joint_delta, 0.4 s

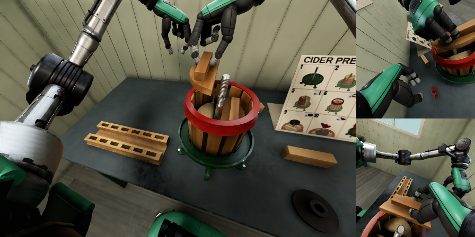R joints 98 4 -48 65 106 -95 -21, 481 103 346, -34 11 -94, -3 99 13, 19, tips 15 28 124, 23 62 126, 6 62 125, -10 42 56, -22 42 51. L joints 98 42 -48 69 95 -96 -37, 608 230 321, 0 0 -100, -42 91 0, 26, tips 14 -22 124, 24 -62 125, 7 -62 125, -10 -42 56, -21 -41 51. Torso joints 170. Base. Camera 175 35 471, 60 32 -73, 38 -92 -9

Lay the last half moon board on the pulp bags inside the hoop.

R444534478559490533488485t502522493i498488496m500491496r500500500l501500500 L502501501501500499501501t500500500i500499500m500500500r500500500l500500500 T499 B500500500
